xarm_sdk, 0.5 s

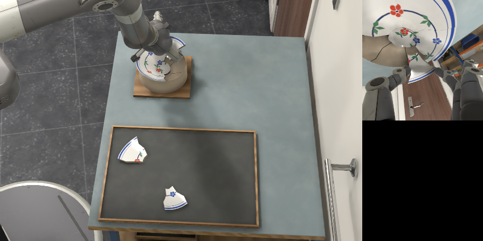R 702 39 911, 59 28 -75, -8 95 29, 60, tips 0 -42 176, 30 106 172, 0 41 178, -30 109 170. Base. Camera -72 -1168 2359, 34 50 -79, 83 -56 0
arm.set_servo_cartesian([702.2, 38.8, 910.7, 158.9, 36.0, 172.0])
arm.set_gripper_position(333)
arm.move_thumb(0.0, -41.8, 175.5)
arm.move_index(30.3, 106.1, 171.6)
arm.move_middle(0.0, 41.2, 178.4)
arm.move_ring(-30.3, 108.7, 169.8)
base.move(0.0, 0.0, 0.0)

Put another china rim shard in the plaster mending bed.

arm.set_servo_cartesian([699.4, 38.1, 901.0, 158.6, 36.6, 171.8])
arm.set_gripper_position(250)
arm.move_thumb(0.0, -32.7, 174.6)
arm.move_index(30.3, 107.5, 170.9)
arm.move_middle(0.0, 24.1, 175.1)
arm.move_ring(-30.3, 108.9, 169.9)
base.move(0.1, 0.0, 0.0)
